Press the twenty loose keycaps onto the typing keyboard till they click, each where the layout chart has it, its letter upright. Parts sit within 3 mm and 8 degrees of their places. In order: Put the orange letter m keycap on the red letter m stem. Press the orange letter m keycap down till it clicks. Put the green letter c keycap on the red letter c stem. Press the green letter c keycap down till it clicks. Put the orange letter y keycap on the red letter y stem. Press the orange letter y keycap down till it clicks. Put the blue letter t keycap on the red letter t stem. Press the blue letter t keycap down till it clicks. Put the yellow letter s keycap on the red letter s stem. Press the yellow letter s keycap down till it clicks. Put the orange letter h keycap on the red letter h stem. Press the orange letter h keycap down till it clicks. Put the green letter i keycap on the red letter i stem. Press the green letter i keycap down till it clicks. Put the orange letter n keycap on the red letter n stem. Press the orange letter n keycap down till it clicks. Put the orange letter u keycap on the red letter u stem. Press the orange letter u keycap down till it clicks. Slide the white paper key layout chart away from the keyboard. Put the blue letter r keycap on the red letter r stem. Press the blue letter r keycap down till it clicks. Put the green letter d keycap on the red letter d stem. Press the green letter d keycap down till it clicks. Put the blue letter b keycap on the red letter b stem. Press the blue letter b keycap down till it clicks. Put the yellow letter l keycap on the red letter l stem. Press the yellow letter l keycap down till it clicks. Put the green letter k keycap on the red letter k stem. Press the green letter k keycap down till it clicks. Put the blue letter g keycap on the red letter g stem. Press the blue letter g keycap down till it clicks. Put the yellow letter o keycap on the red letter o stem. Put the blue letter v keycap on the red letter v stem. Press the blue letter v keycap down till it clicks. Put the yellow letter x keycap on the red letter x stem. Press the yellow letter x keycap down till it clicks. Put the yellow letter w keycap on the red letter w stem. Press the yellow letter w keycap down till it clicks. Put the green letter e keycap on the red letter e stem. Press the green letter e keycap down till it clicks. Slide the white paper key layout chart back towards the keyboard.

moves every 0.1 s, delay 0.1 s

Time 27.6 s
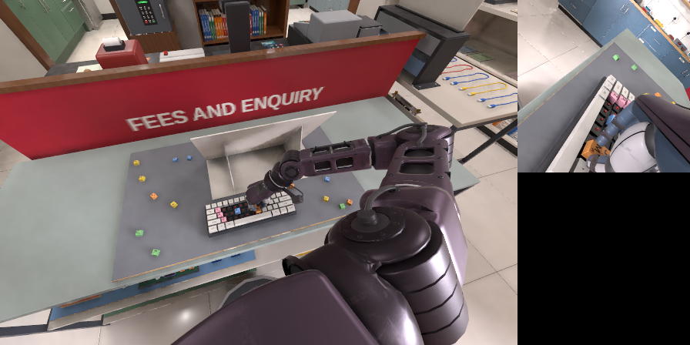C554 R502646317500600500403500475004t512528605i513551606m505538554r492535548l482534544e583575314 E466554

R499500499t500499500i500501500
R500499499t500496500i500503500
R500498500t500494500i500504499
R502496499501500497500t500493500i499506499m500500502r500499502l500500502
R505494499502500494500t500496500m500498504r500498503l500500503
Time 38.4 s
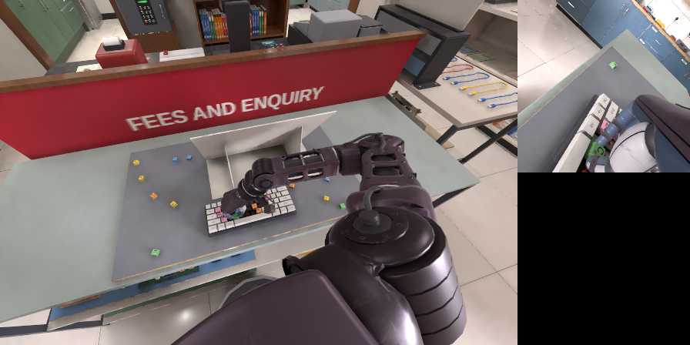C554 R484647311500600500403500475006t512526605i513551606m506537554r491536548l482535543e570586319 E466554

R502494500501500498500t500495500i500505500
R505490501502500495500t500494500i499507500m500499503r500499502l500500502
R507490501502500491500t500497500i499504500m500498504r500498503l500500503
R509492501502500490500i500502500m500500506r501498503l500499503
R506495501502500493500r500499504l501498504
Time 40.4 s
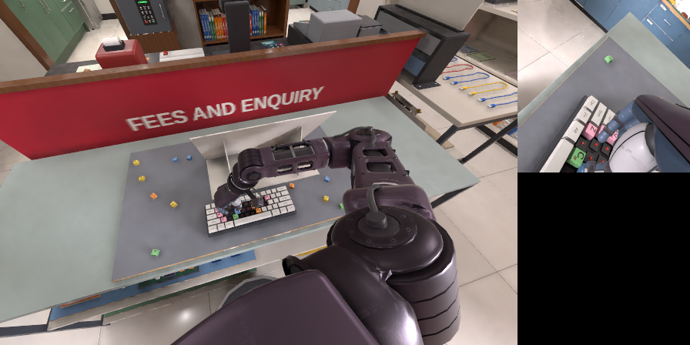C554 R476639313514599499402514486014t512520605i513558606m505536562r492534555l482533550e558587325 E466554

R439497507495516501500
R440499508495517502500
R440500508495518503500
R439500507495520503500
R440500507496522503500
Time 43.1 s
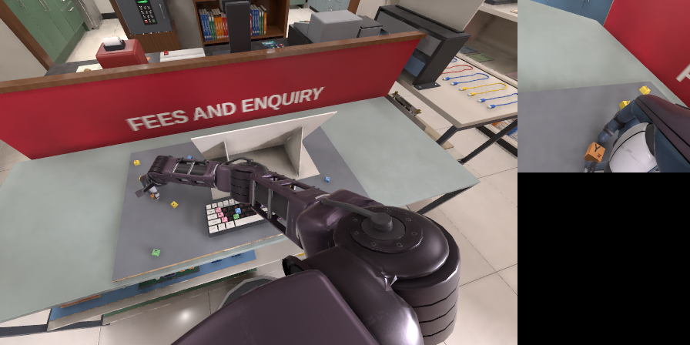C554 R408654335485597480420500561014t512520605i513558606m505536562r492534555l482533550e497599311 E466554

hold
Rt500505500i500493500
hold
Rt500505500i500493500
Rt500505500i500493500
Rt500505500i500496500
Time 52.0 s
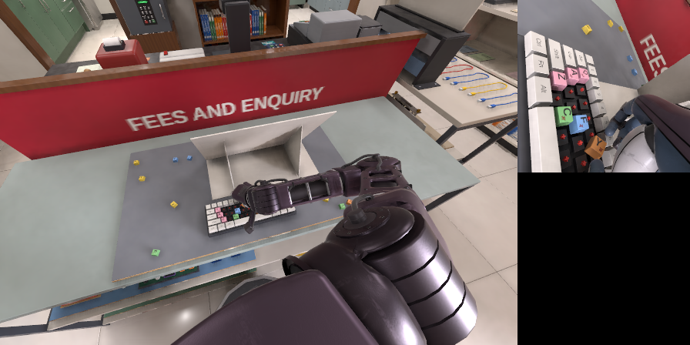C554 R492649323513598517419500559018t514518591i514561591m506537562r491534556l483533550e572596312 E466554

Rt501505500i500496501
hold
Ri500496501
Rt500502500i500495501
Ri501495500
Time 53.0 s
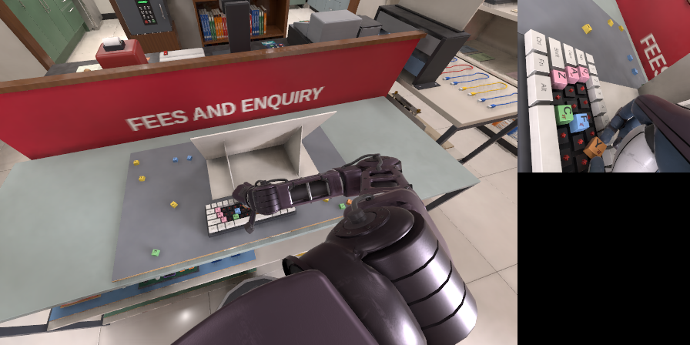C554 R492649323513598517419500559010t514520591i516548592m506537562r491534556l483533550e572596312 E466554

Ri500495500
Rt500502499i500499499
Rt500506498i501498497m500500498r500500498l500500498
Ri501497497m500500497
Rr500500497
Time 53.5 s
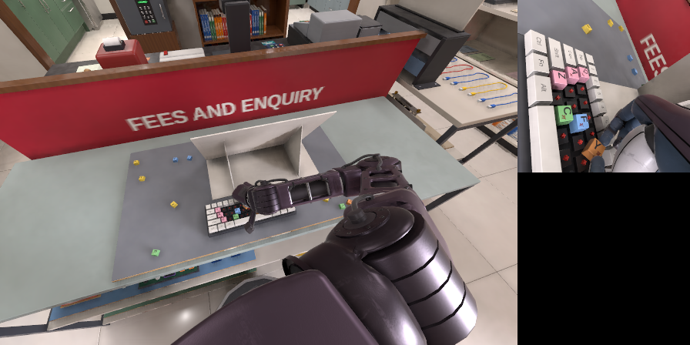C554 R492649323513598517419500559007t514522590i516547592m506537561r491534554l482533549e572596312 E466554

Rm500500497l501500498
Rr500500498
Rm500500497r500500498l500500498
hold
R499499499m500500497r500500498l500500498
R499497499
R499494499
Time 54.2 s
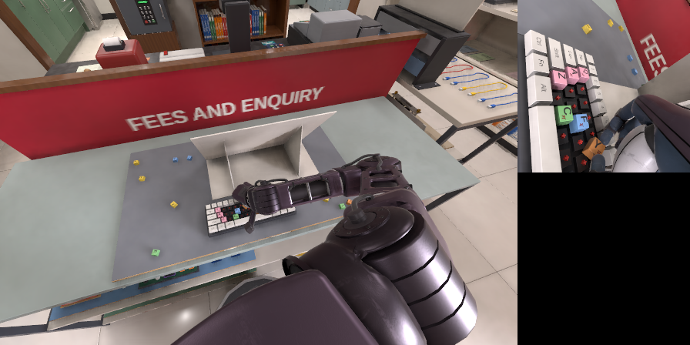C554 R492649323513598517419500559007t514523591i516547592m506537555r492534550l482533545e572596312 E466554

R500492500m500501499r500501499l500501499
R500490499
R499487497
R499488496
Rr500501499l500501499
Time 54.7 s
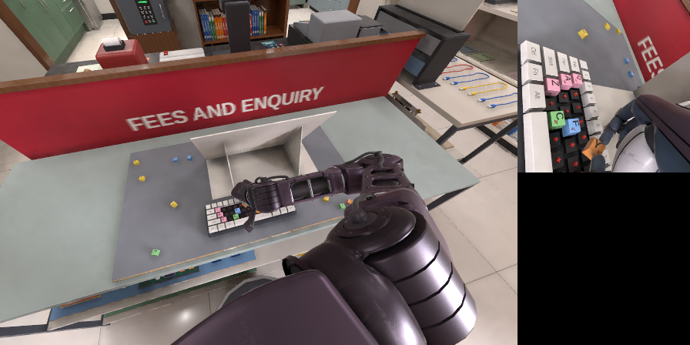C554 R492644322513598517419500559007t514523591i516547592m506538554r492534549l482534544e572594313 E466554

hold
R500500500
hold
R498497499
R496494499500499501500
R489492497498495502500
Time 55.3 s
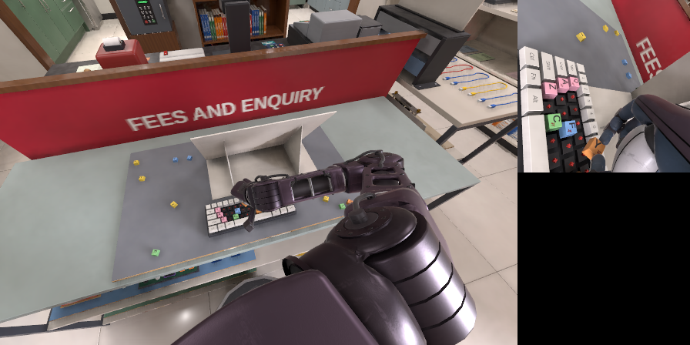C554 R491642322513598517419500559007t514523591i516547592m506538554r492535548l482535543e572594314 E466554

R477492494495489503500
R463494491493483504500e479500513
R451497489490477504500
R446499488488474504500
R444500488488473504500
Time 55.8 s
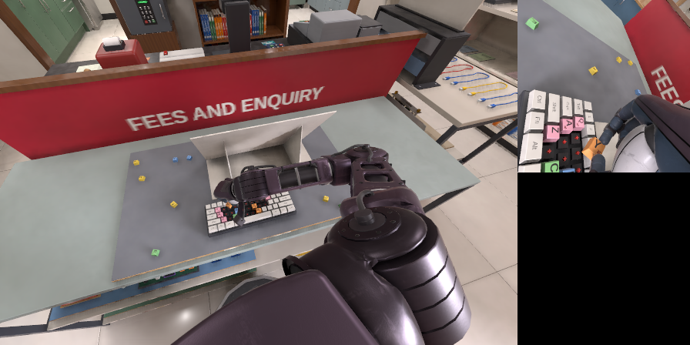C554 R474639318503600506405501532007t514523590i516547592m506538554r492535548l482535543e558594321 E466554

R448502489489476503500
R453504490489478502500
R460508491491481501500
R465512492492484500500
R470516492493486500500
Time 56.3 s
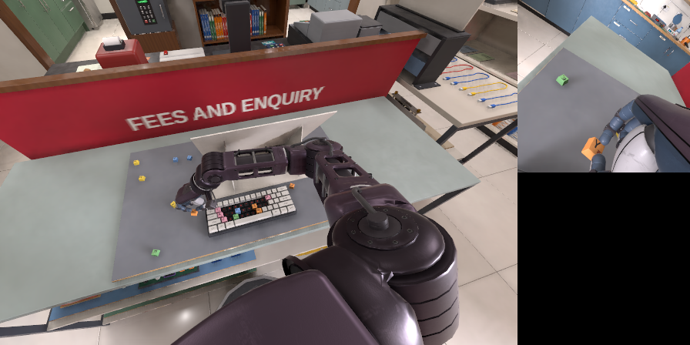C554 R449642312501599488400500491006t514523590i516547592m506538554r492535548l482535543e535595325 E466554

R474518493495488500500
R481517494496491500500
R488514496498494500500
R494511497t501501499i501494497
R498509498500499500500
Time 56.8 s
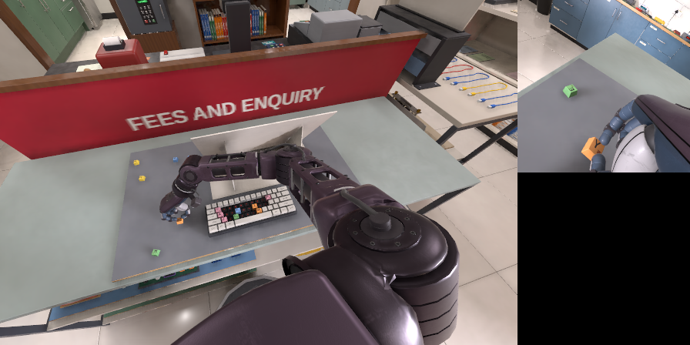C554 R438651309505598480403500474007t514523590i516547592m506538554r492535548l482535543e523599322 E466554

R500508499
R500508499
R499508499
R499507499
R500504499
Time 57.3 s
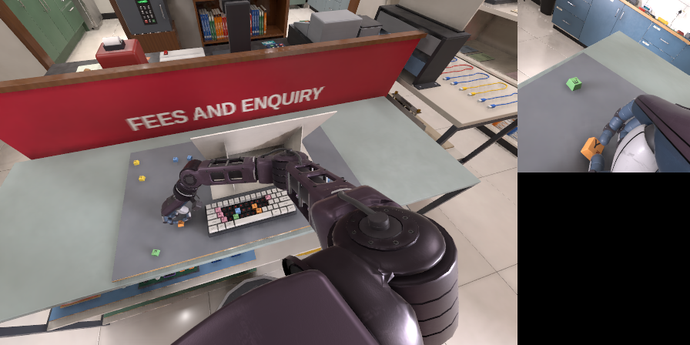C554 R438655309505598480404500473007t515523591i516547592m506538554r492535548l482535543e522601320 E466554

hold
hold
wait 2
Rt500501500i500497499
Rt500501500i500499500
Rt500498500i500502500
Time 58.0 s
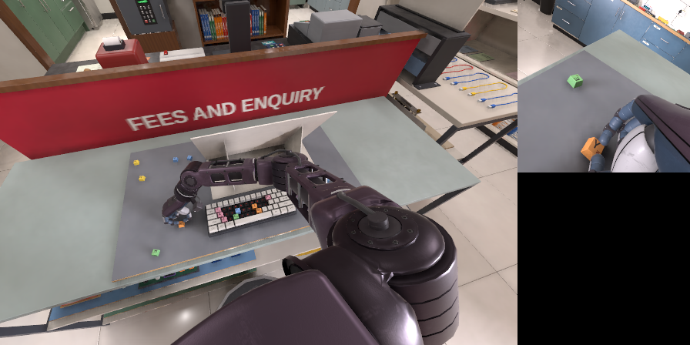C554 R438656309505598480404500473007t515523591i516547592m506538554r492535548l482535543e522601320 E466554

Rt500495501i500505499
Rt499491500i499514499m500499502r500500502l500500501
Rt499494500i499512500m500499504r500500503l501498502
Rt499501499i498507500m500500505l500498504
Rm500500505r500500503l500500503
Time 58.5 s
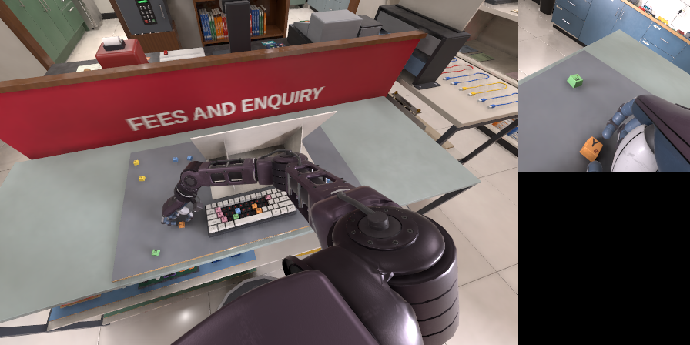C554 R438656309505598480404500473021t514515591i515559592m506537557r492535551l482533545e522601320 E466554

R500496500m500500504l500500502
R500489501501500500500l500500501
R500484502502500500500r500500502l500500501
R501484502503500500500m499500501l500500501
R501485503l500500501
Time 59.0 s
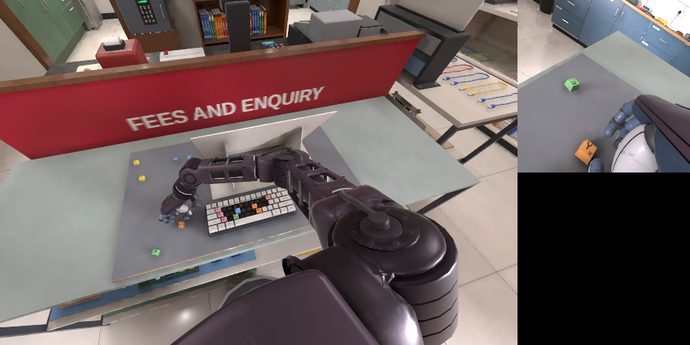C554 R438651310505598482404500473017t514519591i514560592m506537562r492535554l482533548e524598322 E466554

R501487502501500501500m500500501r500499501l500500501
R500491500501500501500
Rl501500501
hold
hold
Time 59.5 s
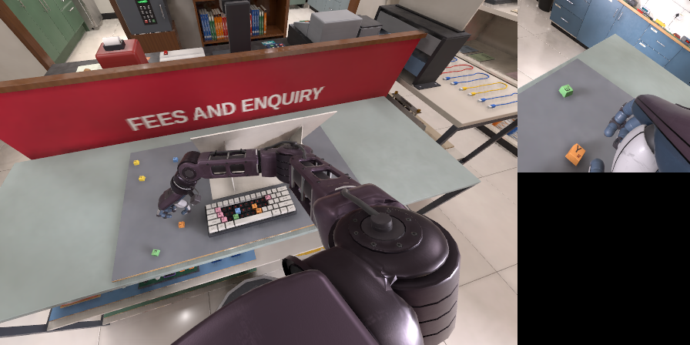C554 R439647311504599484404500474017t514519590i514560592m505537563r492534555l482533550e525597323 E466554

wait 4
Rt501500501i500501501
Rt501496507i499507508
Rt500485513i498518513
Rt500476511i499523510
Rt500476505i500518503
Rt499485500i501511499
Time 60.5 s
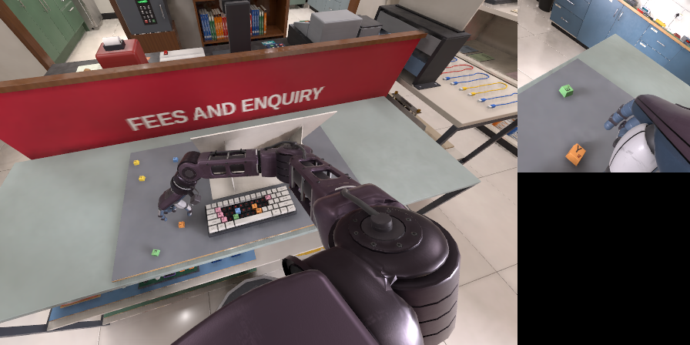C554 R439647311504599484404500473052t514496604i512584605m505537563r492534555l482533550e525597323 E466554

hold
hold
Rt499499500
hold
R501499499499502499500t500517502i500488502
R502498498497506499500t500516502
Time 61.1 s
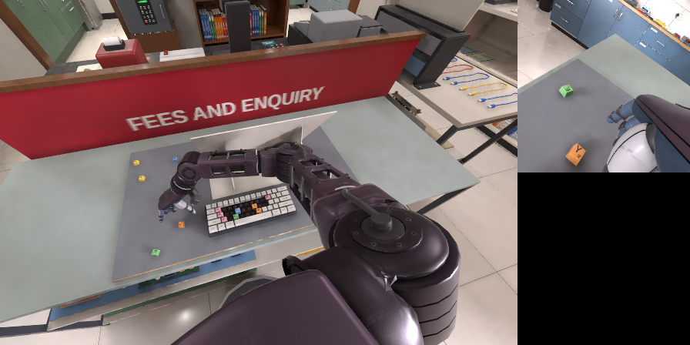C554 R439647311504598483403500475056t513493604i513586605m505537563r492534555l482533550e525597323 E466554

R503498497495507499500t500513501i500485501
R503500497494506498500t500508499i500489500
R502502497495504498500t500508499i500490499
R501502498497502499500t500510500i500489500
R500500499t500511500i500489500
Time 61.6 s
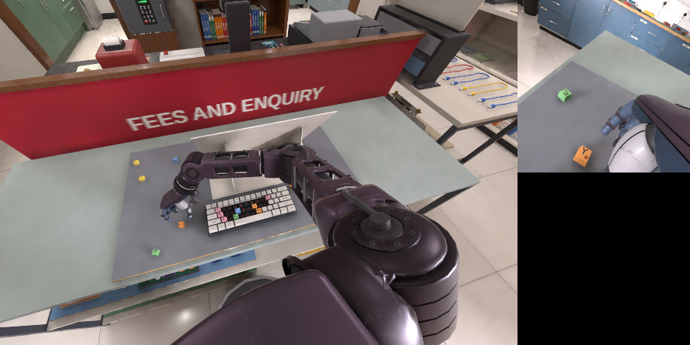C554 R440647310505597474401500484027t513512605i513566605m505537563r492534555l482533550e527598323 E466554

Rt500509500i500495500
Rt500502500i500496500
hold
Rt500505499i501492499m500500499
R499505497t500502500i500498500m499500500e500499500
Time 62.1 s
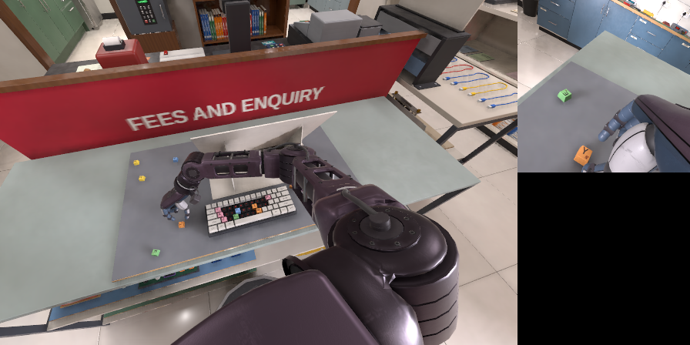C554 R440647310505597474401500484016t513519605i513557605m505537562r492534555l482533550e527598323 E466554

R498513495t501511498i501491498m500500499r500500499l500500499
R497517494t499500500i499503500m500500501r500499500l500500501
R498516494t499498500l500500501
R499510496501500501500i499505501r500500501
hold
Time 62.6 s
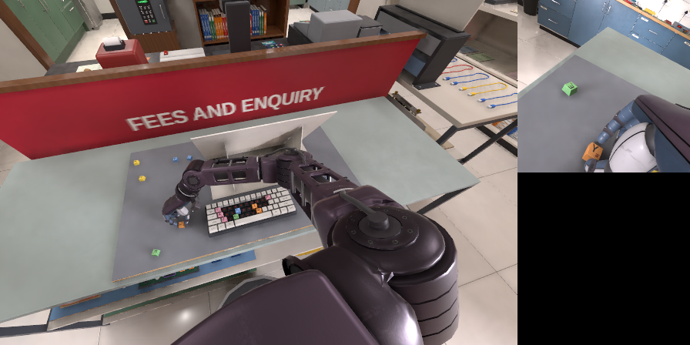C554 R439654308504597475401500484013t512521604i513557605m505537563r492533555l482533550e525601321 E466554

Rt500499500m500500499
hold
Rt500501500i500499500
Rt500505500i500495500
hold
Rt500504500i500495500
Rt500503500i500495500
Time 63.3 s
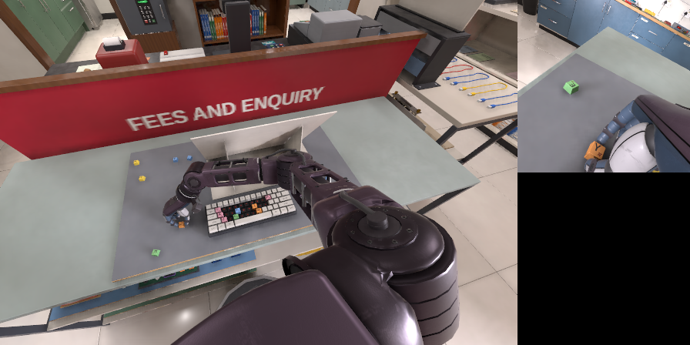C554 R439654308504597475401500484008t512525604i513554605m505537562r492534556l482533550e525601321 E466554

Rt500503500i501495500
Rt501500500i500498500
Rt501505499i501494498r500500499l500500499
Rt501507498i501492497m500500497r500500497l500500498
R500494501
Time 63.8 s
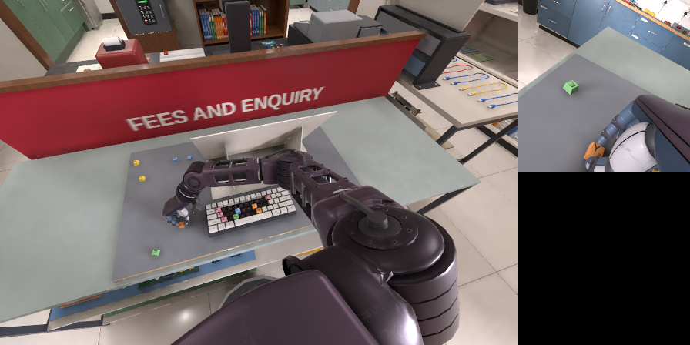C554 R439654308504597475401500484005t513525605i513550606m505537562r492534555l482533550e525601321 E466554

R500484503500501500500t500509498i501493498l501500498
R507474507500507500500m500500497r500500498l501500498
R516469510500514500500r500500498
R525473510500519500500
R529483508500522500500i501492498m500500497r500500498l500500498
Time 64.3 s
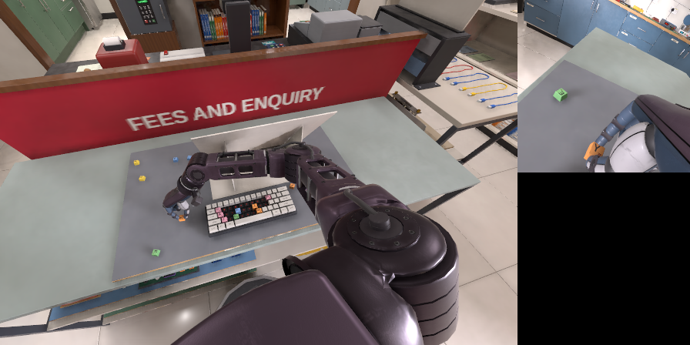C554 R444643312500597475400500498004t512527605i513551606m505537557r492534552l483533547e536596324 E466554

R531491507500524499500
R533495506499525499500
R536498506499527500500r500501499l500501499
R538499507500529500500
R539500508500530500500
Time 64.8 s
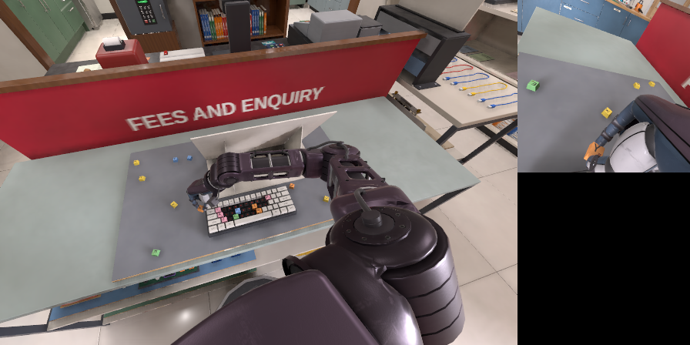C554 R462639316488597477410500544004t512527605i513550606m506537555r492534550l482534545e558596320 E466554

R540500508500531500500t501508498r499501499l500501499
R541500508500532499500
R541501509500532499500
R538503508500530500500e525493487
R535505507500528500500
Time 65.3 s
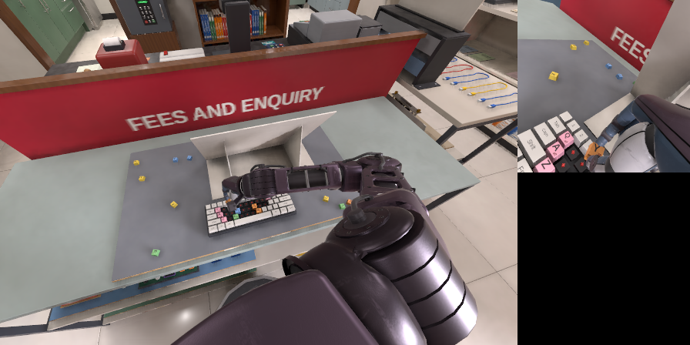C554 R484639321477597487450500586004t512527605i513550606m506537555r491535548l482535544e575594311 E466554

R524508505500521499500
R511510502500512499500
R502508500
R500504499500501499500
hold
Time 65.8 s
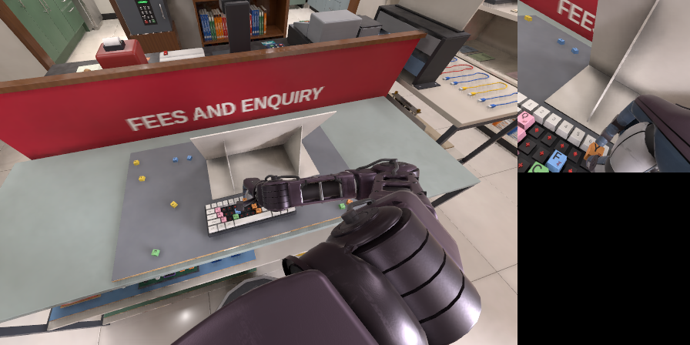C554 R493642323475596494474500596004t512527605i513550606m506537555r491535548l482535544e578595308 E466554

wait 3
R499500500
hold
R499500500
R499500500
hold
R499500500
R499501500
R499506500500501500500
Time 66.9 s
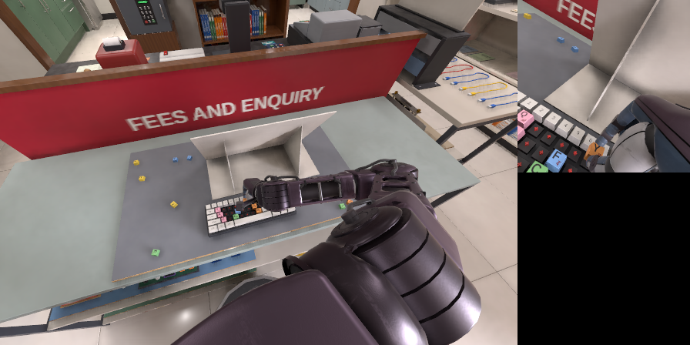C554 R492643324475597493474500597004t512527605i513550606m506537555r491535548l482535544e578596308 E466554

R500509499500502500500
R500506499
R499502499
hold
hold
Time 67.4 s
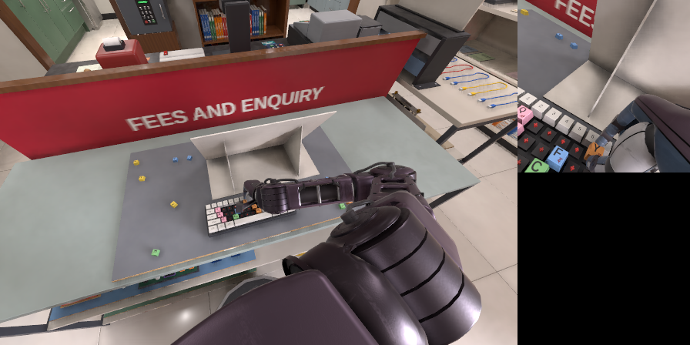C554 R492645324475597494475500597004t512527605i513550606m506537555r491535548l482535544e577597307 E466554

Rt501505498i501494498
R499499500t500502500i500498500
R499498500t500499500i500501500
R500497499t500497500i500504500
R501496497497500499500t500495500i499506500
R501495494494499498500t500493500i499508499m500500504r500499503l500498502
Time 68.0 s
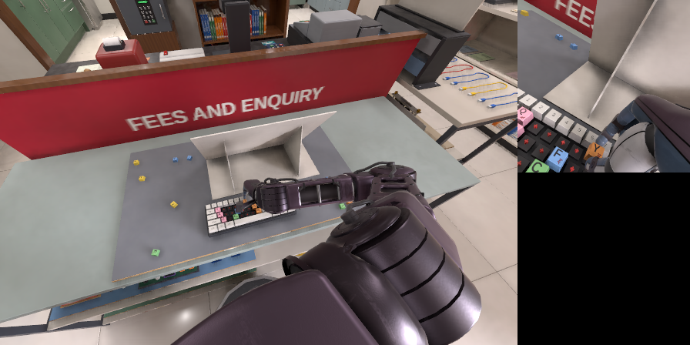C554 R493644323475597492476501597010t512523605i513554606m506537555r491535548l482535544e577596307 E466554

R501494491492498498500t501497500i500504499r500499504l500499502
R502494490491497498500t500499500m500500503r500499503
R502496493493498498500t500501500m500500502r500500502l501498503
R500499497m500500502r500500502l501498503
hold
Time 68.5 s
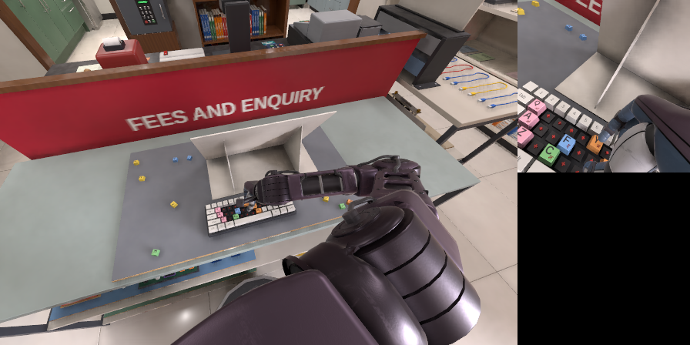C554 R494642319479596480473514595014t513520605i513558605m506537559r491534553l482532548e578594309 E466554

Rm500500502r500500502l500500501
R499501499r500500502
R499507499m500500502l500501501
R499512499
R499509499
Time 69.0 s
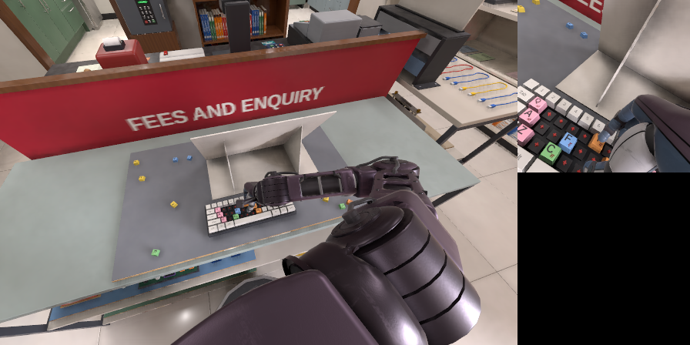C554 R494645319479596480473514595014t513521605i513558605m506537562r491534555l482533550e578595308 E466554

hold
hold
R501497499
R504490501500501499500i499501501
R517483507501505498500i500500501
R532482512502509497500
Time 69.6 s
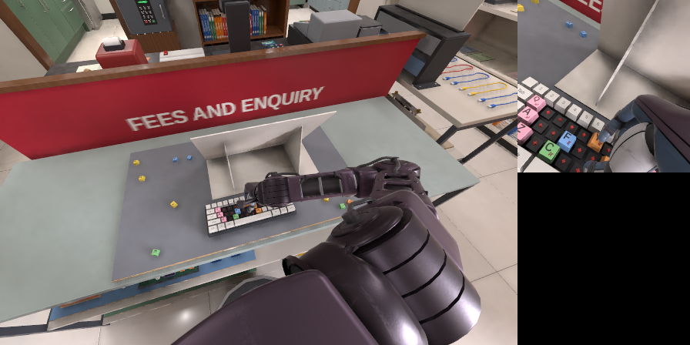C554 R495642320479596481474513596014t513521605i512559605m506537562r491534556l482533550e580591309 E466554

R545488517503513496500i500499500
R551496521504515495500
R556499524504516494500
R558499524503517494500
R558499524503517493500
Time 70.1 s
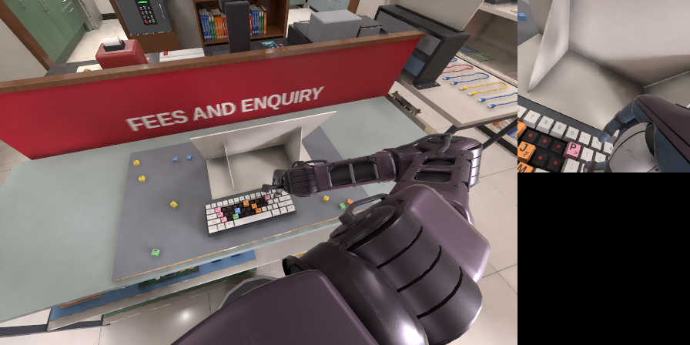C554 R522638331484598492501508600014t513521605i513558606m506537562r491534556l482533550e593566306 E466554

R558500524503517493500
R558502525502516493500
R557505525501516493500
R555510523501516493500
R550514521501514493500
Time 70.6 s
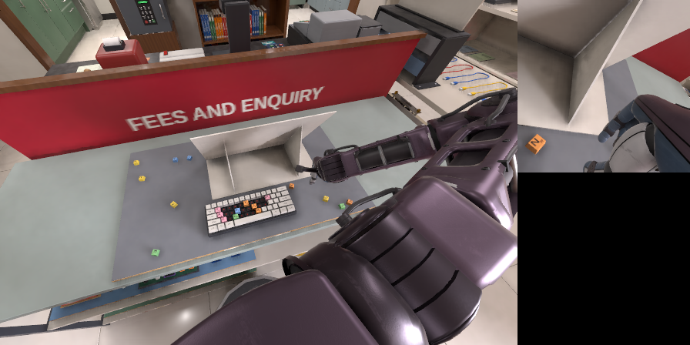C554 R554640345494600499532503595014t513521605i513558606m506537562r491534556l482533550e595549304 E466554

R534516515501510495500
R517515507501506497500
R506509502
hold
R499500499
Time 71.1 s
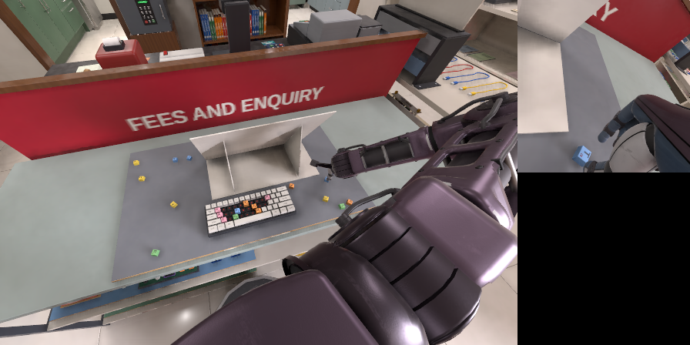C554 R568647350500600500545500589014t512521605i513558606m506537562r491534556l482533550e595553304 E466554

hold
R499501500
R499508501
R499515502
R500517502499499500500
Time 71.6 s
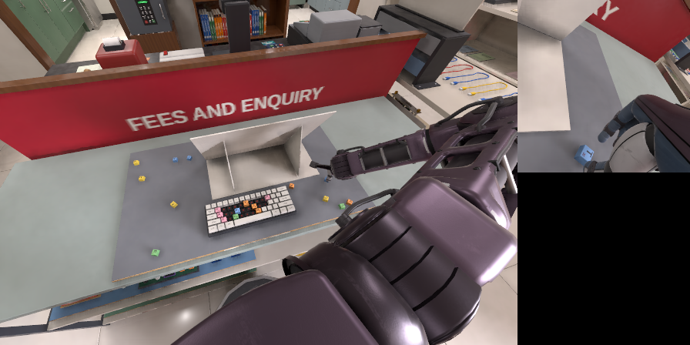C554 R568650351500600500544500590014t512521605i513558606m506537562r491534556l482533550e595556305 E466554

R500513502
R499507500
hold
hold
hold
hold
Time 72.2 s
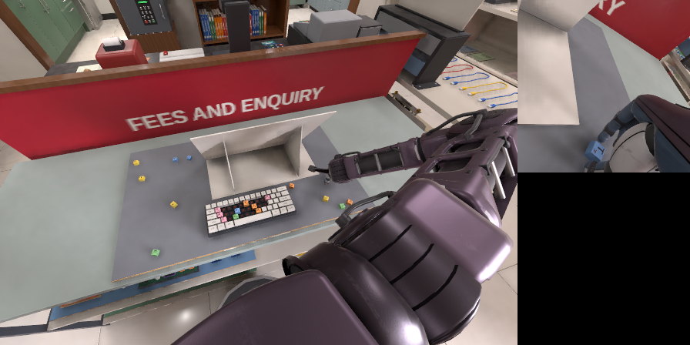C554 R568654351500600499544501590014t512521605i513558606m506537562r491534556l482533550e595560305 E466554

hold
R500499501
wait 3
Rt500506500i500493500
hold
Rt500506500i501493500
Rt500505500i501493500
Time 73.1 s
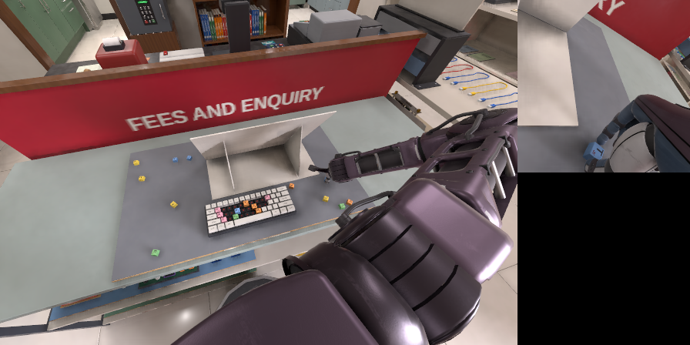C554 R568654351500600499544501590007t513525605i513552606m506537562r491534556l482533550e595560305 E466554

Rt500502499i500496499
Rt501506498i501492497m500500499r500500499l500500499
Rt501508497i502491496m500500497r500500497l501500498
Rt501510497
R498494499i501492498m500500497l501500498
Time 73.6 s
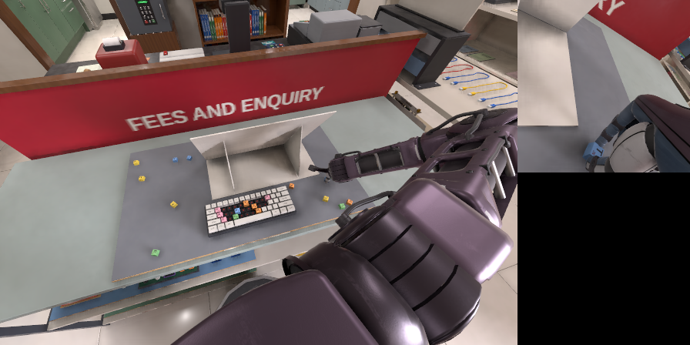C554 R568654351500600499544501590005t513526605i513550605m506537560r492534554l482533548e595560305 E466554

R496484498t501509498m500500497r500500498l500500498
R486474495500497500500r500500498l500500498
R470468489500492500500
R455471483500486500500m500500497r500500498l500501498
R445482480500479500500
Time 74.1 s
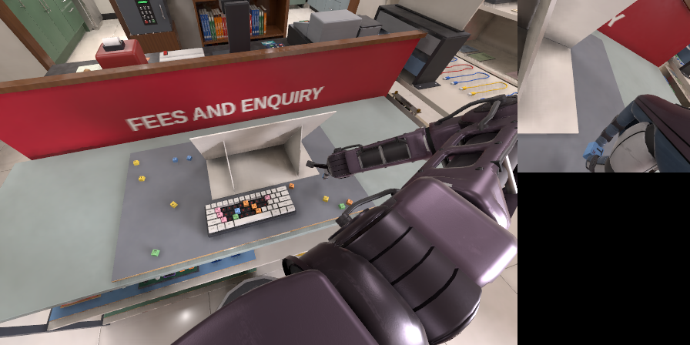C554 R559643348500600500536500593004t513527605i513550606m506537557r492534551l482533546e595552305 E466554

R442491479500474500500
R444497480500470500500r500501499l500501499
R448499481500467500500
R454500483500467500500
R457500484499467501500
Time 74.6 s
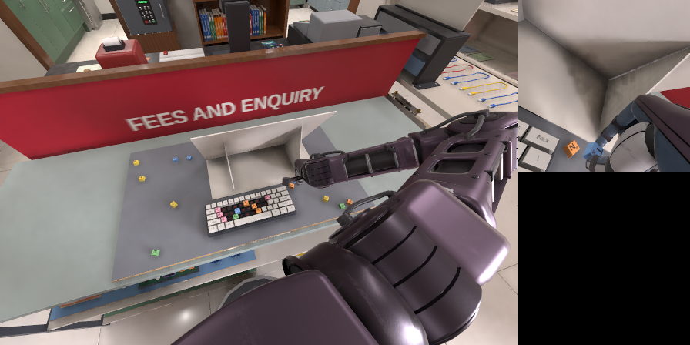C554 R531639338501600500484500599004t513527605i513550606m506537555r492535549l482534544e594565306 E466554

R461500486499467501500r500501499
R464500487500467501500
R467500488500468501500
R470500489500469500500
R473500490500471500500e491509507
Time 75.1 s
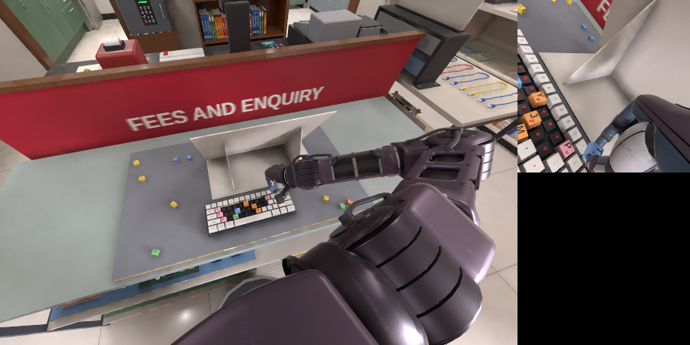C554 R511639331501600500431500572004t513527605i513550606m506537555r492536548l482535544e591573307 E466554

R475500491499472501500e490507508
R478500492499474501500e490506508
R479500492500475500500
R481500493500476500500
R481501493500475500500
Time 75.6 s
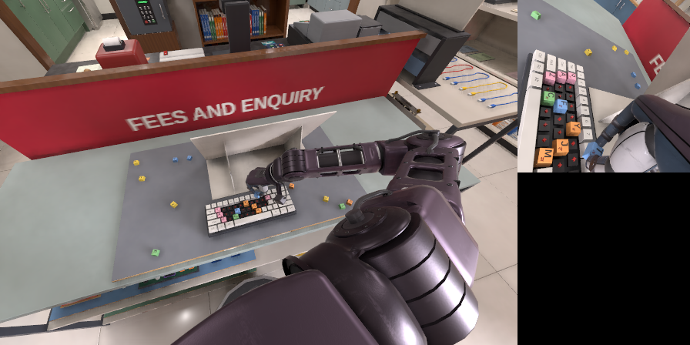C554 R499639326500600500405500530004t513527605i513550606m506537555r492536548l482535544e584578312 E466554

R481501492500475500500
R481502492500475500500
R481504493500475500500
R484506494500479500500
R489508495500485500500
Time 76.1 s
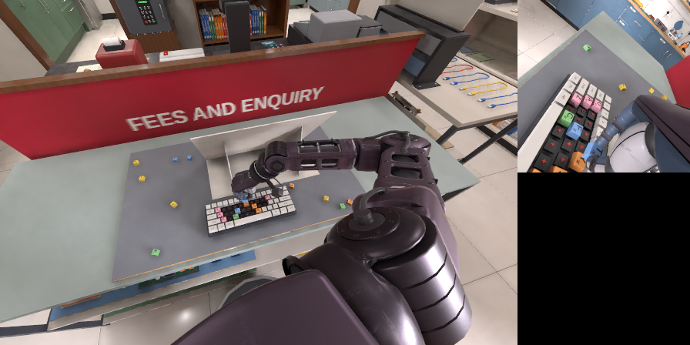C554 R489640323500600500401500484004t513527605i513550606m506537555r492536548l482535544e575584317 E466554

R494507497500491500500
hold
R499500499
hold
hold
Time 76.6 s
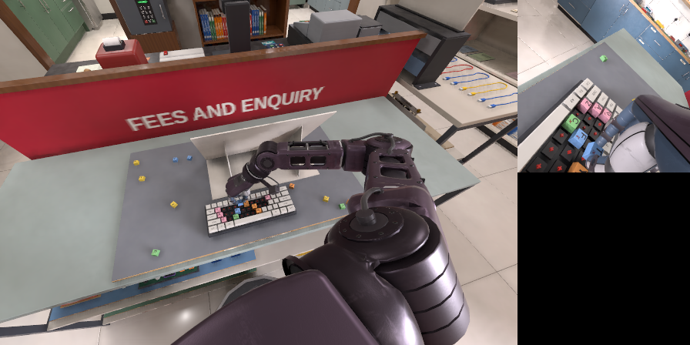C554 R487643322500600500404500473004t513527605i513550606m506537555r492536548l482535544e572586318 E466554

R500505500500501500500
R500509500500502500500
R500507500
hold
hold
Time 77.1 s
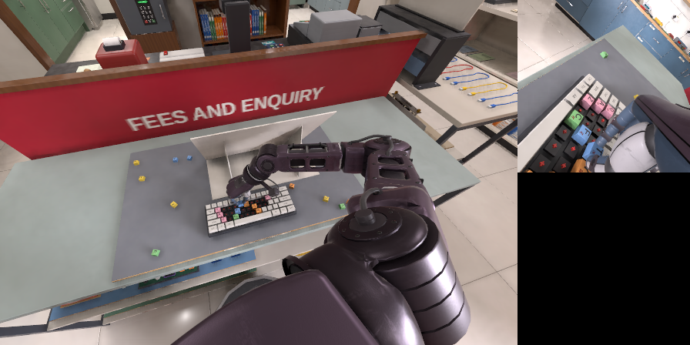C554 R487645322500600500403500475004t513527605i513550606m506537555r492536548l482535544e572587318 E466554

hold
Rt501504499i501495499
R499498499t500499500i500499500
Rt500498500i500502500
R500498499t500496500i500504500
R503496500501500497500t500493500i499509499m500500502r500500501l500500501
R505494501502500494500t500495500i500507499m500500504r500500503
